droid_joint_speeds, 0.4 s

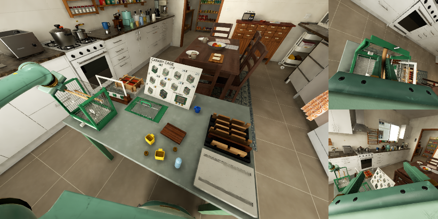R joints 94 56 -32 121 -126 75 -7, 467 -188 680, 81 59 -7, 58 -75 32, 110. L joints 64 71 -57 66 72 -65 -80, 553 688 232, 49 43 -76, 87 -24 42, 11. Torso joints 358. Base. Head 10 47. Camera 138 14 615, 68 12 -73, 17 -98 0

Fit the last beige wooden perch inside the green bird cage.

[0.00, 0.00, 0.00, 0.00, 0.00, 0.00, 0.00, 0.00, -0.18, -0.15, -0.19, -0.23, -0.19, 0.45, 0.00, 1.00, -0.001, 0.000, 0.000, 0.000, 0.00, 0.00]
